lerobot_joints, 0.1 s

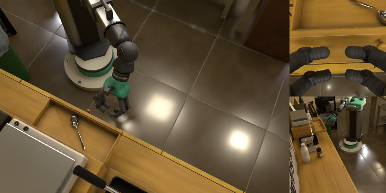R joints -10 71 71 -36 -68 153, 777 -3 164, 46 -47 -75, -72 -70 0, 19, tips 18 -17 131, 18 17 131, -18 17 130, -18 -17 131. Torso joints 751. Camera 1144 6 1110, -38 13 -92, 31 95 1
{"j1.pos": -10.5, "j2.pos": 71.4, "j3.pos": 71.5, "j4.pos": -36.2, "j5.pos": -68.2, "j6.pos": 153.5, "grip.pos": 15, "thumb_x.pos": 18.4, "thumb_y.pos": -17.4, "thumb_z.pos": 130.7, "index_x.pos": 18.4, "index_y.pos": 17.3, "index_z.pos": 130.5, "middle_x.pos": -18.4, "middle_y.pos": 17.4, "middle_z.pos": 130.5, "ring_x.pos": -18.4, "ring_y.pos": -17.2, "ring_z.pos": 130.7, "t1.pos": 750.5}

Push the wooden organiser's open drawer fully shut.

{"j1.pos": -10.1, "j2.pos": 72.1, "j3.pos": 72.1, "j4.pos": -34.2, "j5.pos": -68.6, "j6.pos": 152.1, "grip.pos": 15, "thumb_x.pos": 18.4, "thumb_y.pos": -16.9, "thumb_z.pos": 131.2, "index_x.pos": 18.4, "index_y.pos": 17.3, "index_z.pos": 130.2, "middle_x.pos": -18.4, "middle_y.pos": 17.1, "middle_z.pos": 130.5, "ring_x.pos": -18.4, "ring_y.pos": -17.1, "ring_z.pos": 130.5, "t1.pos": 752.2}
